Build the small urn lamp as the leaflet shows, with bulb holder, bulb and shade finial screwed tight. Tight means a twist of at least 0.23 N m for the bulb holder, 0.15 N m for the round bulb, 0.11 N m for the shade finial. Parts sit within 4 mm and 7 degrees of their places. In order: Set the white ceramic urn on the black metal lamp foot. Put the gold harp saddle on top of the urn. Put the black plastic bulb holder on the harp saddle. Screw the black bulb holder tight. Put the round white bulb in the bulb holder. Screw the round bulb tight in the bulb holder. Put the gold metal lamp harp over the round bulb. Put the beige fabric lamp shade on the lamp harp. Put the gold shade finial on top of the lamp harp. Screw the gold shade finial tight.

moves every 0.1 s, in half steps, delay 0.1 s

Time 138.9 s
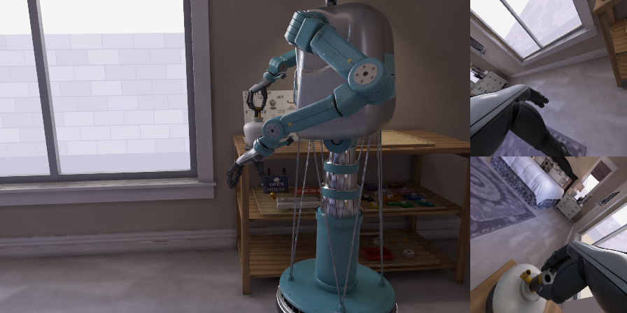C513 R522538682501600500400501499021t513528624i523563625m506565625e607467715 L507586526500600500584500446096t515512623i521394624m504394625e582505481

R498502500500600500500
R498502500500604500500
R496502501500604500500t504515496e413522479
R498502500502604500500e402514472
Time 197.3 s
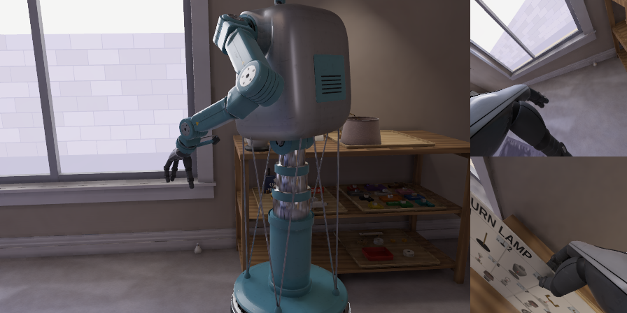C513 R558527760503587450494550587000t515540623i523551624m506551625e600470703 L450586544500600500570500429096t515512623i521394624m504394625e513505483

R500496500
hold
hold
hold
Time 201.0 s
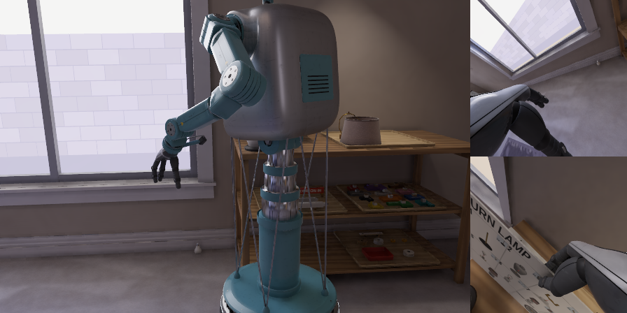C513 R545512747503587450494550587000t515539624i520551625m506551625e594466698 L435586544500600500570500428096t515512623i521394624m504394625e495505483

Ri500482491 B536539498
Ri501481490 B539542498
B542545497
Rt501536480i497485492 B544547497
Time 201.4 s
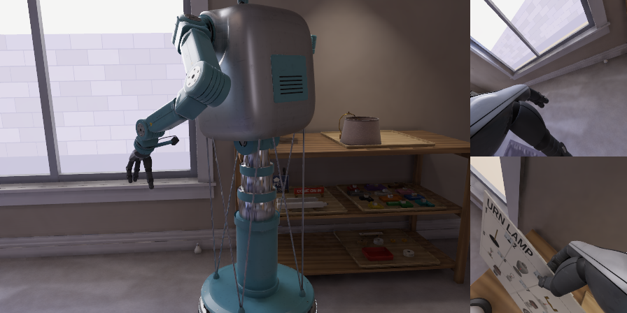C513 R522512746502587450495550587000t516539624i523551625m507550625e570466697 L410586544500600500569500428096t515512623i521394624m504394625e469505482

B546550498
B548551498
B549552497
B549552497
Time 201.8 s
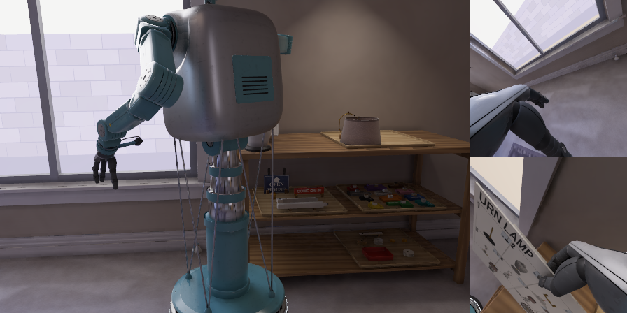C513 R493512746502587450496550587000t516539624i522552624m507550625e540466697 L380586544500600500569500427096t515512623i521394624m504394625e438505482

B548552497
B547551497
B546549497
B544547498
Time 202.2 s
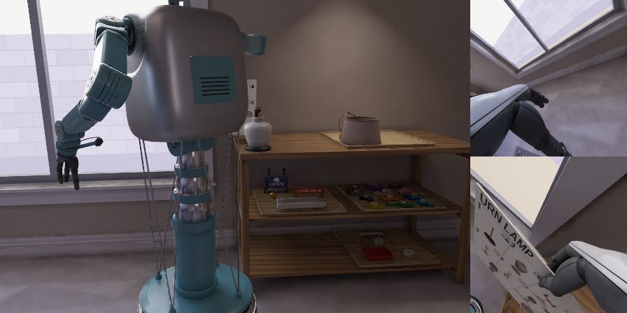C513 R463512745502587450497550587000t516539624i521552624m507550625e511466696 L349586545500600500568500427096t515512623i521394624m504394625e406505482

B542545498
Rt500535481i498484493m498483489 B539542498
B536538498
B532534498
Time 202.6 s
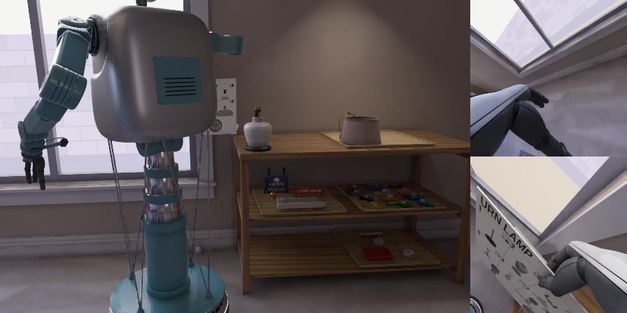C513 R438512745502587450497550587000t515539624i521552625m506550625e486466696 L322586546500600500567500426096t515512623i521394624m504394625e380505483

B529530498
B524526498
B519521499
B514516499
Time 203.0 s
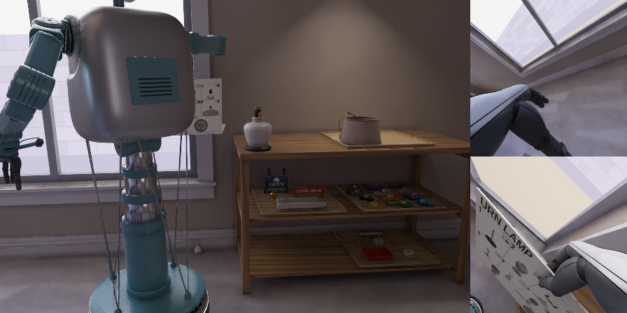C513 R421512746501587450498550587000t515539624i521552625m506550625e471466695 L304586547500600500567500426096t515512623i521394624m504394625e364505483

B510510500
B505505500
hold
hold
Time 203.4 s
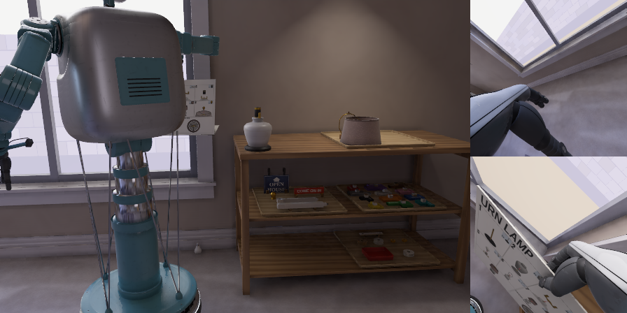C513 R416512746501587450498550587000t515539624i521552625m506550625e467466696 L299586547500600500567500426096t515512623i521394624m504394625e360505483

hold
hold
R498500496500498500500 L501500506500502500500
R499500490500496500500 L504500512500504500500
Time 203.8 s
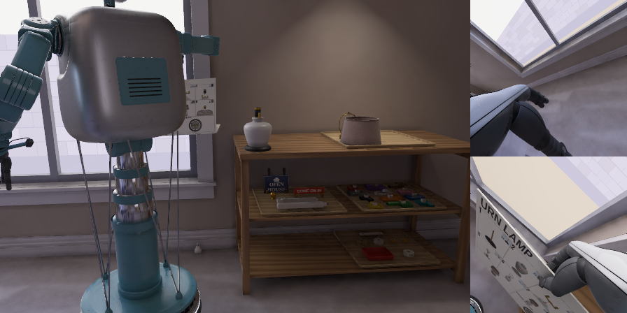C513 R417512745501587450498550587000t515539624i521552625m506550625e467466695 L299586547500600500567500426096t515512623i521394624m504394625e360505483

R496500482498492500500 L505500524500508500500
R491502475498488500500 L507500537500510500500
R488504467498484500500t499535480 L511500551500514500500
R487504461498480500500 L514500561500518500500
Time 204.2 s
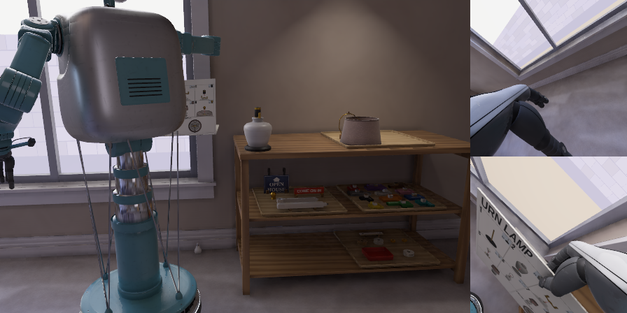C513 R415513741504587450492550586000t515539624i521552625m506550625e469466694 L301586553500600500562500422096t515512623i521394624m504394625e358509485

R486506455498476498500 L515498569500520500500
R485510449498472498500 L516496577500522500500
R487516447498470500500 L516494581500522500500
R494518450498468500500 L516494581500522500500
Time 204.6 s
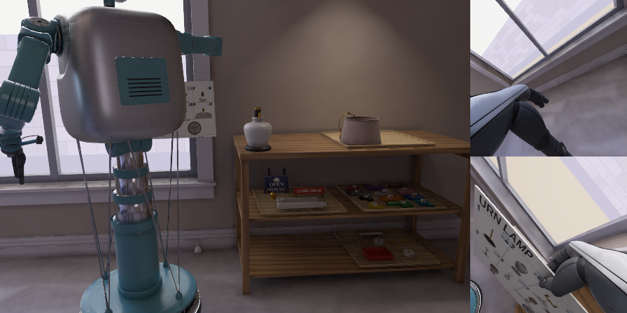C513 R413515732514586451476551583000t515539624i521552625m506550625e472467693 L304586568500600499550500413096t515512623i521394624m504394625e353518491

R498522454498468500500 L518496578502522500500
R503526457498466500500 L518496578502524500500
R509530461498466500500 L518496578500524498500
R514532466498466498500 L516496579500522498500
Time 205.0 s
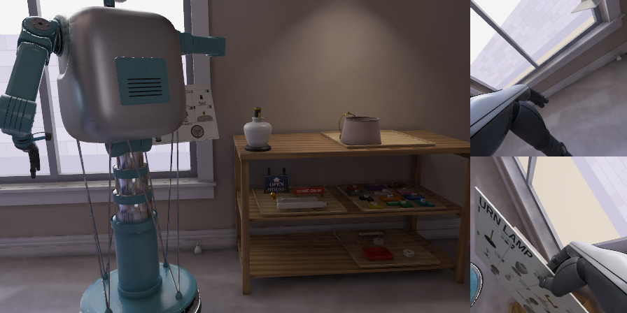C513 R413520722525586456457551574000t514539624i521552625m506550625e476468690 L308585585499600500535500406096t515512623i521394624m504394625e345526500

R518534471498468498500 L516496579500522500500
R521536473498468500500 L516498577500522500500
R525536473498466500500 L516496577502524500500e470534562
R525536473498466500500 L518496578502524498500e470530566
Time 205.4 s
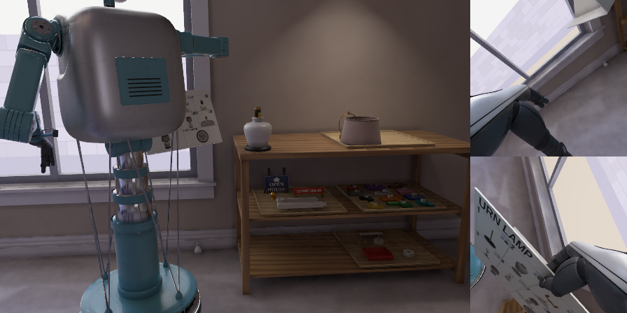C513 R418528716536586463440552561000t514539624i521552625m506550625e480469687 L311585601499600499519499402096t515512623i521394624m504394625e338534512

R525536475498466498500 L518494578502522498500
R525536477498468498500 L518496578500522500500
R525536477498468500500 L518496578500522500500
R527534476498466500500 L516496581500522500500
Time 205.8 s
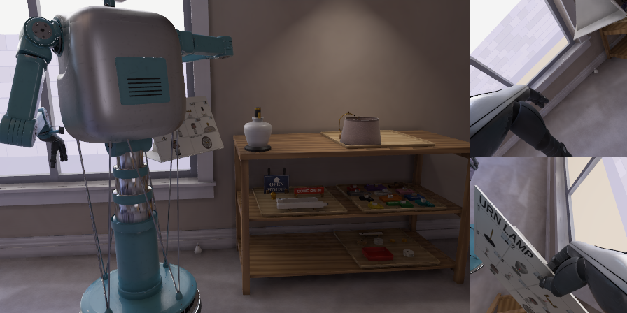C513 R423536711544585472427552545000t514539624i521552625m506550625e484469684 L315584618500600499502499400096t515512623i521394624m504394625e331539527

R527536474498466498500 L518496578502522500500
R525538473498468498500 L518498576502522500500
R523542473498468498500 L517498570500522500500
R523546477498468500500 L514498563500520500500
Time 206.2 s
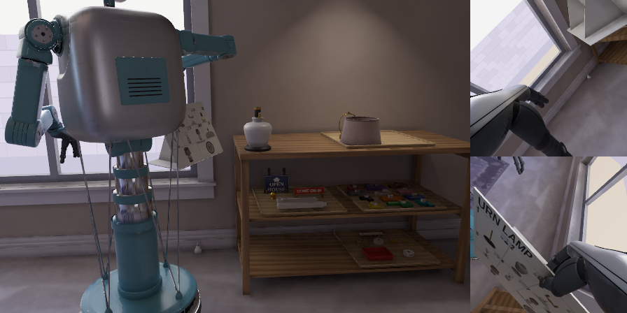C513 R429544706550585482419553525000t514539624i521552625m506550625e487469681 L319583634500600500486499401096t515512623i521394624m504394625e326541543

R520554479498470500500 L511498551502516500500
R516562482500470500500 L507498541502512500500
R512572484500472498500 L506498529500508500500e478494529
R508580487500474498500 L505500520e476492517
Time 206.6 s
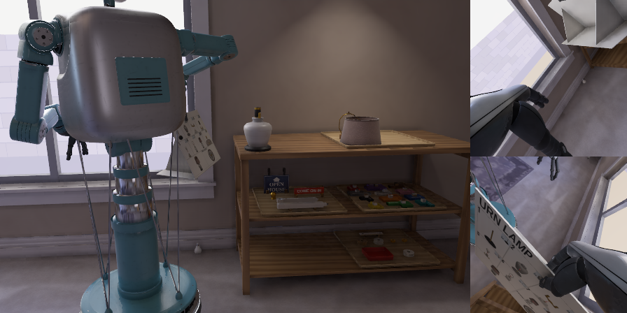C513 R433557702553585493416553506000t514539623i521552625m506550625e486471682 L321583645499600500475500403096t515512623i521394624m504394625e322540552

R507580491498476500500 L501502508500502500500
R505576495500478500500 L500500502
R504572498500480500500
R502566500500484500500
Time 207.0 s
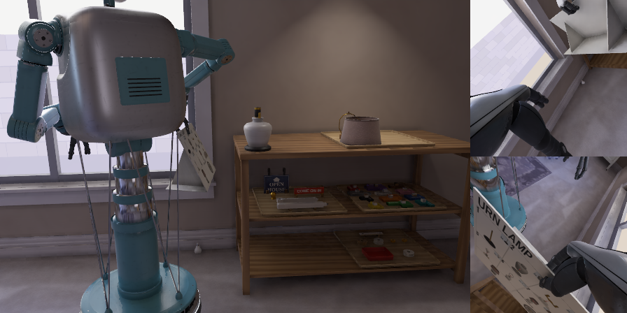C513 R434574701554584502416554491000t514539623i521552625m506550625e480476687 L322583646499600499474499404096t515512623i521394624m504394625e321539553

R502556500500488500500e472520518
R500544500500490500500e476514515
R498528500
R500518498500496500500
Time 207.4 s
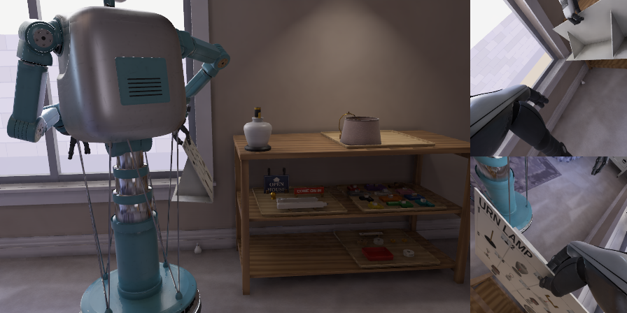C513 R435585701553584506417553483000t514539623i521552625m506550625e475480690 L321583646499600499474499404096t515512623i521394624m504394625e321539553

R500508498t499534481
hold
hold
hold
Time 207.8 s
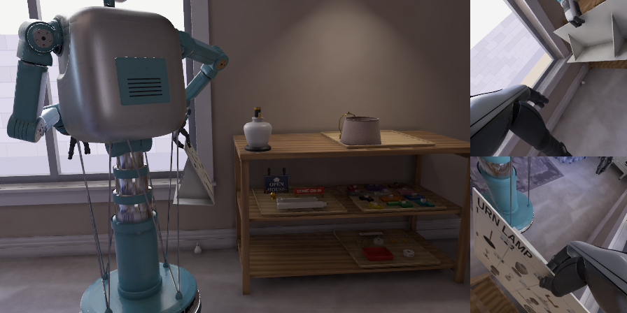C513 R435587701553585507417553482000t514539623i521552625m506550625e474480690 L321583646499600499474499404096t515512623i521394624m504394625e321539553

R500502500 L500504500
R498510500e502514500 L498510500e492510499
R498520498e504526498 L500520500e488520500
R500526498500500498500e506534499 L498528500e488530500
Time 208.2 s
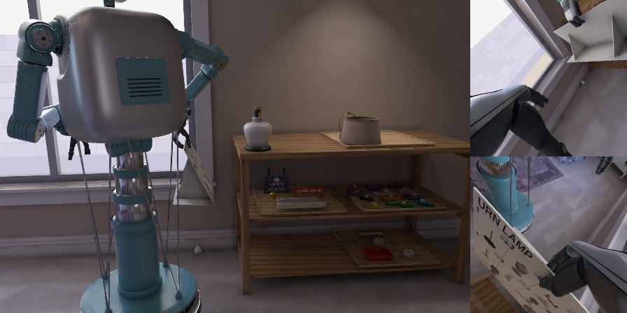C513 R435589701553585507417553482000t514539623i521552625m506550625e475483690 L321585646499600499474499404096t515512623i521394624m504394625e319541553

R500532500e504536499 L500534500500500498500e490536499
R500542500e502542502 L500542500e492542499
R500548500e499548504 L500550500e492544499
R500552500e497548504 L500554500e492544499
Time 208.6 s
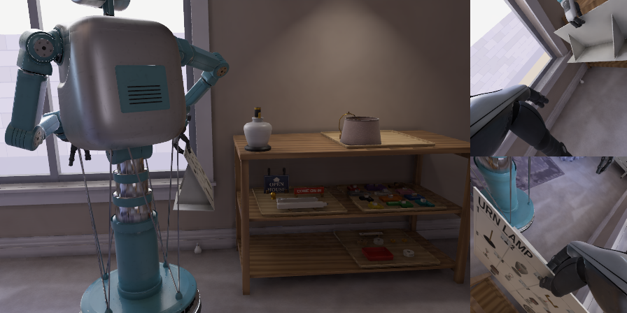C513 R435597701553584507417554482000t514539623i521552625m506550625e475492690 L321593646500600499474499404096t515512623i521394624m504394625e318550553

R500548500e497546504 L500550500e492544499
R500542500e499542504 L500544500e492544499
R500540500e501540504 L500542500e492544499
R500540498500500498500e499540504 L500542500e494544499
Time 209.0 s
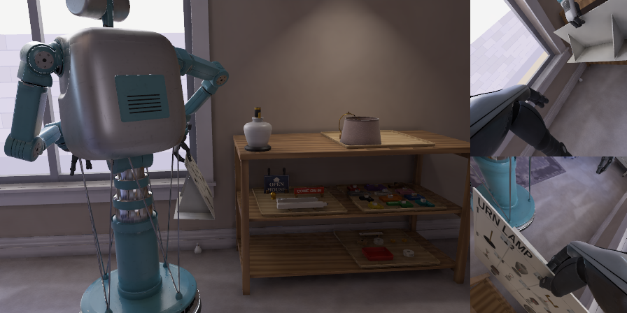C513 R435607701553584507417554482000t514539623i521552625m506550625e474502691 L321603646500600499474499404096t515512623i521394624m504394625e316559553

R500542500e499542504 L500544500e494544499
R500540500e499540504 L500542500e494544499
R500542500e499538506 L500542500e494544501
R500540500e497538506 L500540500e492544501
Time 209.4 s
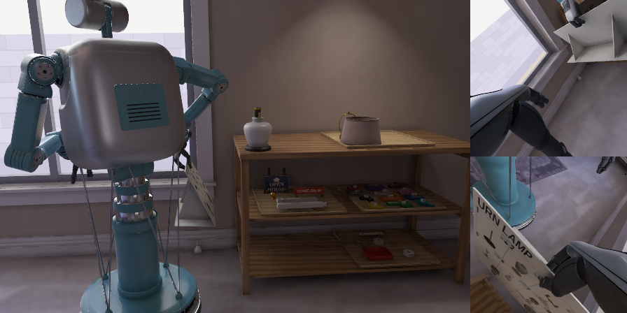C513 R435616701554584507418554482000t514539623i521552625m506550625e474510692 L321612646500600499474499404096t515512623i521394624m504394625e315568553

R500540500e499536506 L500542498e492544499
R500540500e497538506 L500544500e494544499
R500542498e497538506 L500544500e494544501
R500540500e497536506 L500540500e494544501
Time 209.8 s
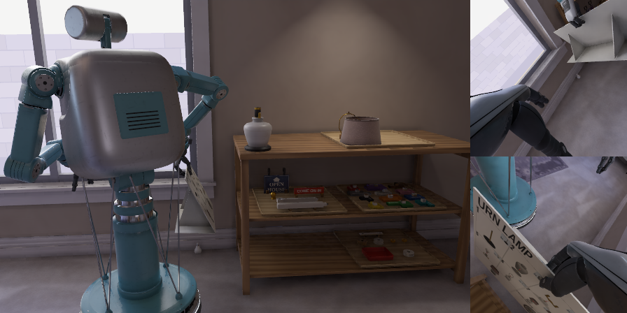C513 R435625701554584507418554482000t514539623i521552625m506550625e473518694 L322622646500600499474499404096t515512623i521394624m504394625e313577553

R500538500e497534506 L500538500e494544501
R500540500e495536509 L500542500e494544501
R500542500e495536509 L500544500e492544501
R498542500e495538509 L500544500e492544501
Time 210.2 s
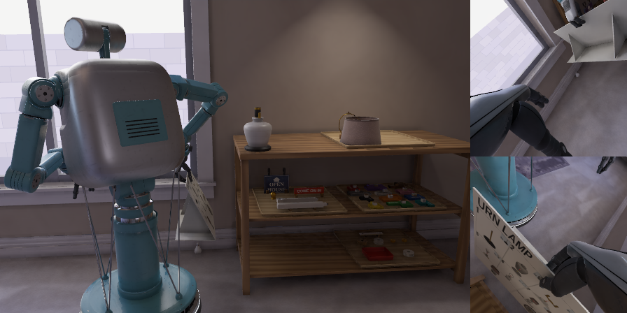C513 R435634701554584507418554482000t514539623i521552625m506550625e472526695 L322630646500600499474499404096t515512623i521394624m504394625e312587553

R500540500e495536509 L500542498e494544501
R500540500e495536509 L500542498e494544501
R500540500e493536509 L500542500e494544501
R500542498e493536511 L500542500e494544501
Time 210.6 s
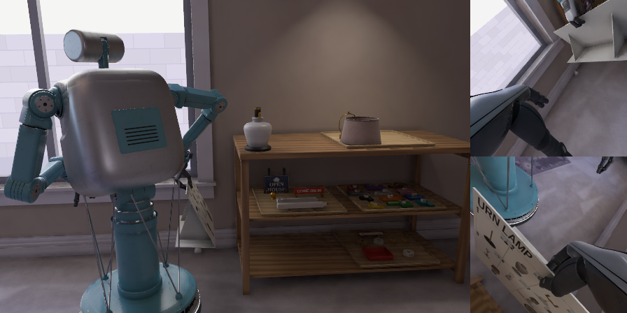C513 R435643701554584507418554482000t514539623i521552625m506550625e471534697 L321639646500600499474499404096t515512623i521394624m504394625e310596553

R500540500e493534511 L500542500e494544501
R500540500e493534511 L500542500e494544501
R500540500e491534511 L500542500e494544501
R498542500e491536511 L500542500e492544501
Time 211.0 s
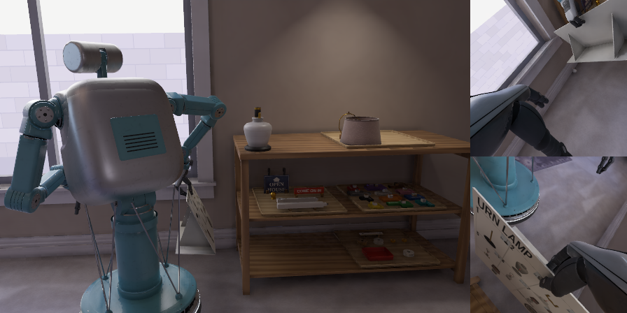C513 R435652700554584507418554482000t514539623i521552625m506550625e470541699 L321648646500600499474499404096t515512623i521394624m504394625e309605553

R498542500e491534511 L500542500e492544501
R500542500e491534511 L500542500e492544501
R500538502e492530513 L500540500e494544501
R500532500e492526513 L498534500e492544501
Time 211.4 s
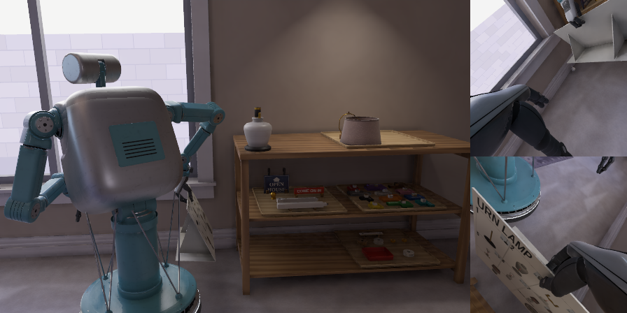C513 R435661701554584507418554482000t514539623i521552625m506550625e468548702 L322657646500600499474499404096t515512623i521394624m504394625e308615553

R500526500e491518511 L498526500e492538501
R498518500502500500500e493514509 L500516502e494524501
R500510500 L500508502e496510501
R500502500 L500504500e498502498
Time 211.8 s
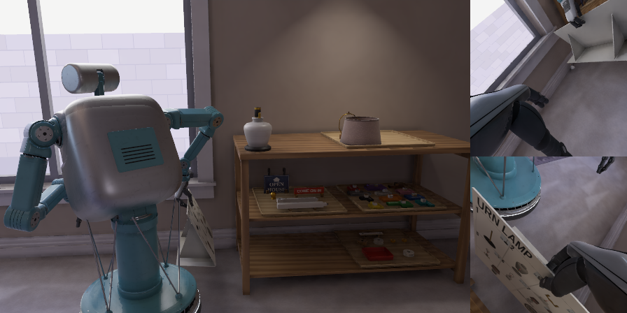C513 R435666701554584507418554483000t514539623i521552625m506550625e466552704 L321662646500600499474500404096t515512623i521394624m504394625e306620553

R500500500500500500500 L500504498500500500500e498500498
hold
hold
R500506500 L503502510502502500500
